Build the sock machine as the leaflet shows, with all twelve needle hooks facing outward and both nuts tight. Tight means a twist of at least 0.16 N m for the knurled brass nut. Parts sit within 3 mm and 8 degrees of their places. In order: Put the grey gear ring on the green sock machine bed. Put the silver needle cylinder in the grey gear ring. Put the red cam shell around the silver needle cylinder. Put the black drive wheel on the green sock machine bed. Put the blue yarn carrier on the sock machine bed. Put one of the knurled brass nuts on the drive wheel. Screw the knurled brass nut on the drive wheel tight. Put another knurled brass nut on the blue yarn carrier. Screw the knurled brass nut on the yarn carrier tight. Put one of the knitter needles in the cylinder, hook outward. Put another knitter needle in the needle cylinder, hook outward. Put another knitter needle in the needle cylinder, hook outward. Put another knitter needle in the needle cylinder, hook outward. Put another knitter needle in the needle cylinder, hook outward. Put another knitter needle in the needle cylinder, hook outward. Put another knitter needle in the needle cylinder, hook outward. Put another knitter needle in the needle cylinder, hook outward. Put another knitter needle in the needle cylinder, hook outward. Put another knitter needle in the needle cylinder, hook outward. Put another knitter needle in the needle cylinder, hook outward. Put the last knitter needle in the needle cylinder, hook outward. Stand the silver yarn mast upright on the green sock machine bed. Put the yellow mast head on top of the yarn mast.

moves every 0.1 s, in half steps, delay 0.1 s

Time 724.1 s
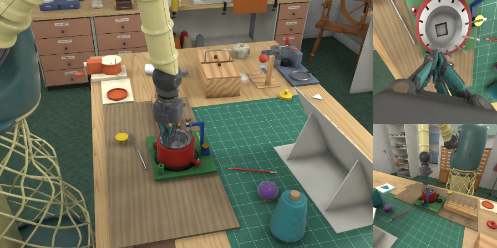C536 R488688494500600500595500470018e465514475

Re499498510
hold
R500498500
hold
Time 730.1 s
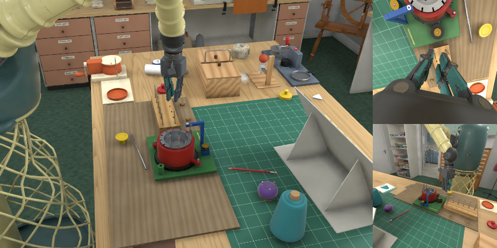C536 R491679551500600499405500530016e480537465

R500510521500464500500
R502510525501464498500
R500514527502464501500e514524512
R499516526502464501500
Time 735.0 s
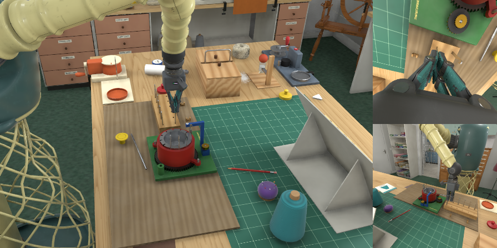C536 R491696560500600500402500479002e488550475

R500408500e475454462
R501412498
R498428493499496502500
R496444489499490502500e485476466
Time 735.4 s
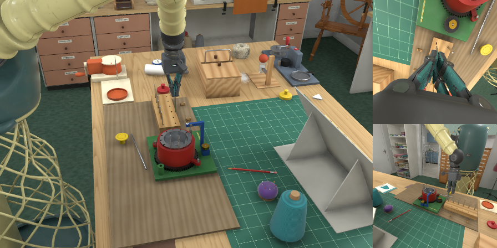C536 R491679560500600500402500479002e483543469

R496456480499478502500
R497464470500470500500
R495470463500466500500e488498444
R492476461500464500500
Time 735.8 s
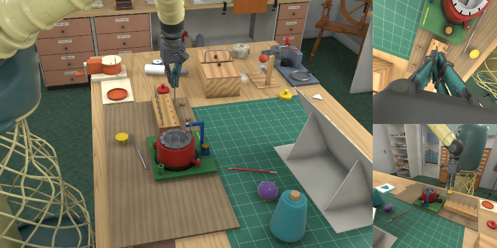C536 R491668556500600500406500465002e480538460

R493482462499464502500
R495482463497464500500
R493484465498464499500
R492484466500464500500e488510450
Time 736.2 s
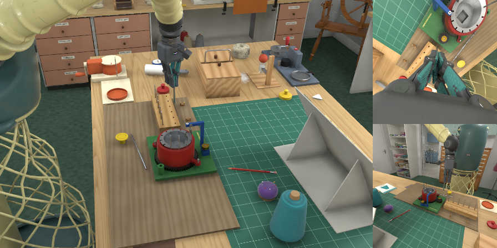C536 R490664548500600500419500441002e477538449

R493486465500466500500
R493488465500466500500
R495490466499464502500
R495492466499464502500
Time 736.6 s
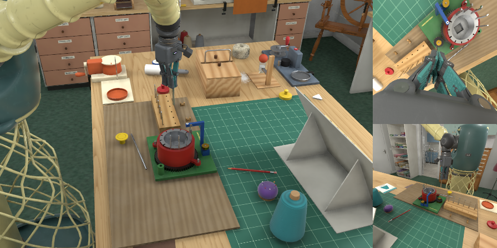C536 R488661540500600500437501422002e474540438

R493496465500466500500e490516454
R492498464500466500500
R493498462500464500500
R493498462498464499500
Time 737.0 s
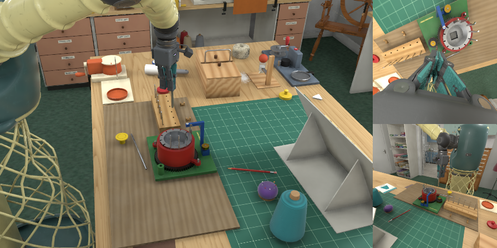C536 R487660532500600500460500408002e472543428

R493498465498466499500e484518457
R492500466499466502500
R493500465499464502500
R495500463500464500500
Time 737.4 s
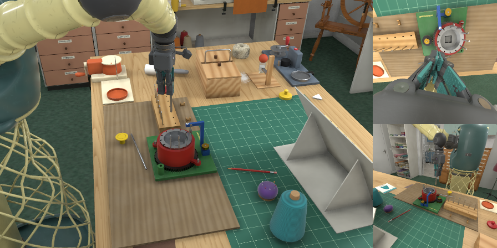C536 R485659523500600500489500401002e467547417

R495498463500464500500
R493498465500464500500e482522457
R492500466500466500500
R492500466500466500500
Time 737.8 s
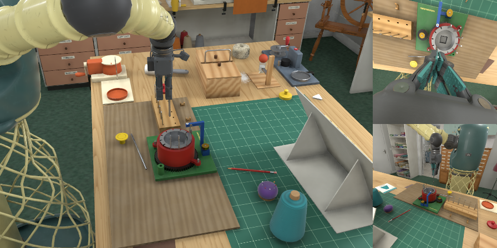C536 R484659516500600500513500401002e464550409

R493500465498464499500
R493500465498464499500e476526460
R493500465499466502500
R495500463499466502500
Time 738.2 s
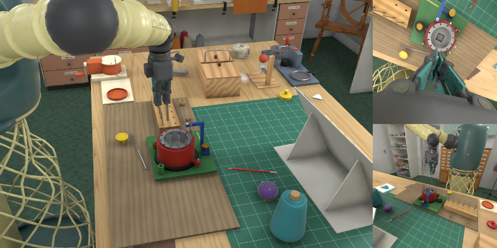C536 R483659509500600500539500408002e459555400

R495502463500464500500
R493510465500466500500
R494524473500474500500
R496534486498482499500
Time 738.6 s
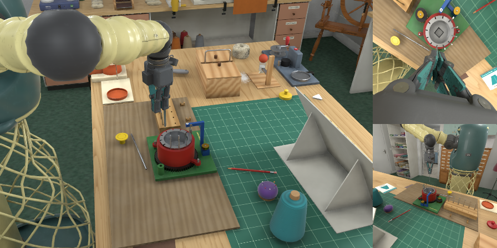C536 R482661500500600501563501423002e452563390

R498532496e506514500
R500520500
R497518500
R497520500500500500500
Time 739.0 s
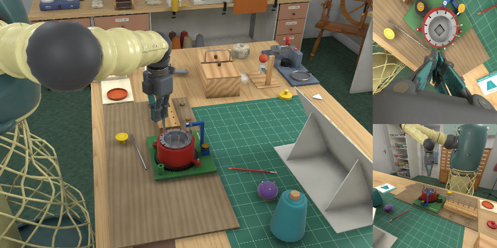C536 R481667499500600500568500426002e453565390

R499524502
R500524503
R499524502
R499522502
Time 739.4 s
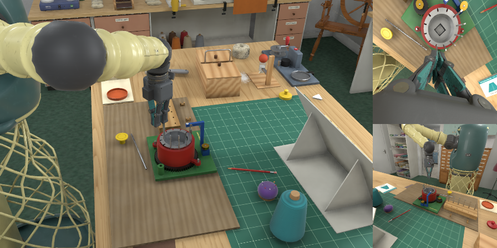C536 R481672499500600500568500426002e455565392

R499518502
R499512502
hold
hold
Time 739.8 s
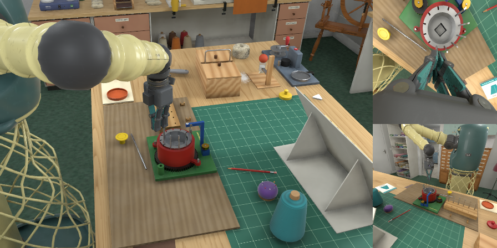C536 R481676499500600500568500426002e457566393

hold
hold
R500502500
R498504499
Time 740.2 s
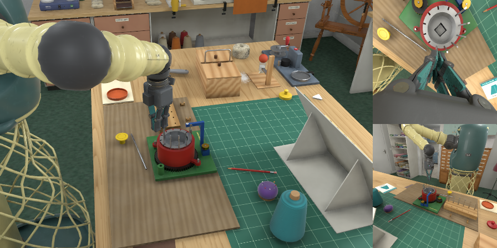C536 R481676499500600500568500426002e456566393

hold
hold
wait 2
R497498503
hold
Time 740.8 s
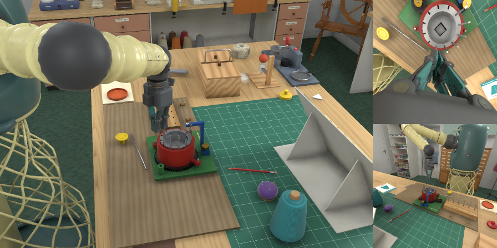C536 R481677498500600500568500426002e456566393

R499500502
hold
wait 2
R500504500
R499506502e501508498
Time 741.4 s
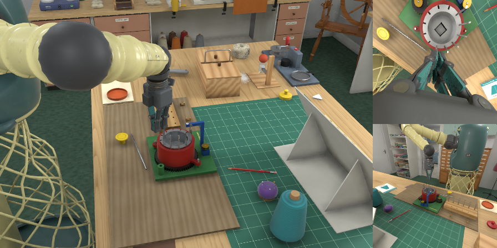C536 R481677498500600500568500426002e457566393

R499508502
hold
hold
hold
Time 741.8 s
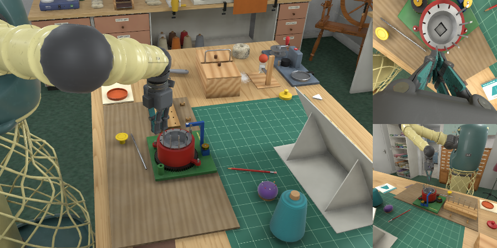C536 R481678498500600500568500426002e457567393

R499504502
R499512502
R499518502
R499520502
R500520500
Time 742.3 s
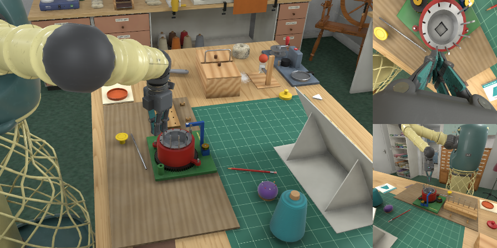C536 R481681498500600500568500426002e458567395

R500520500
R499520502
R500520503
R502516501
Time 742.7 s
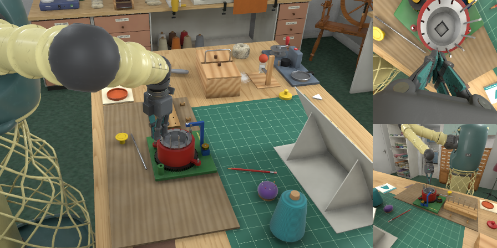C536 R481685498500600500568500426002e460568396

R499512502
R497508500e503510497
R497506500
hold
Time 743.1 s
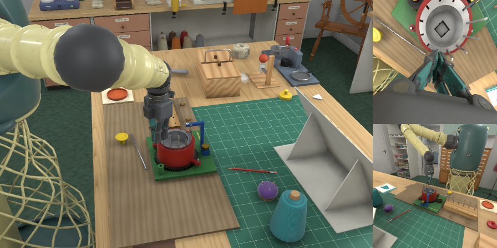C536 R481688498500600500568500426002e461569397

hold
hold
R500502500500500500514
R500500500500500500504
